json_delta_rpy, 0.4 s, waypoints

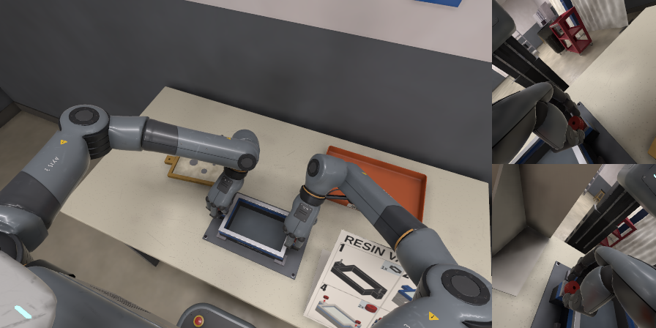R 441 -177 943, 0 0 -100, -98 21 0, 22, tips 17 26 123, 25 64 124, 6 66 125, -14 43 56. L 446 66 942, 0 1 -100, 97 -23 0, 22, tips 16 -26 123, 25 -65 125, 6 -65 125, -14 -43 57. Base. Camera 156 -164 1699, 50 24 -83, 39 -92 -3

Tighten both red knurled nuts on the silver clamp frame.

{"right": {"position": {"x": 2.3, "y": 1.1, "z": 0.4}, "rotation": {"roll": -0.3, "pitch": -0.3, "yaw": 47.7}, "grip": 0.47, "thumb": {"thumb_x": 0.0, "thumb_y": -10.6, "thumb_z": 0.0}, "index": {"index_x": 1.1, "index_y": 13.2, "index_z": -0.1}, "middle": {"middle_x": 0.0, "middle_y": 11.5, "middle_z": -1.0}, "ring": {"ring_x": 0.0, "ring_y": -1.0, "ring_z": 5.0}}, "left": {"position": {"x": -1.2, "y": 0.3, "z": 0.9}, "rotation": {"roll": -0.5, "pitch": 0.0, "yaw": 47.8}, "grip": 0.48, "thumb": {"thumb_x": 1.0, "thumb_y": 10.7, "thumb_z": 0.0}, "index": {"index_x": 1.2, "index_y": -13.0, "index_z": 0.0}, "middle": {"middle_x": 0.0, "middle_y": -13.5, "middle_z": -1.0}, "ring": {"ring_x": 0.0, "ring_y": 3.2, "ring_z": 7.2}}}
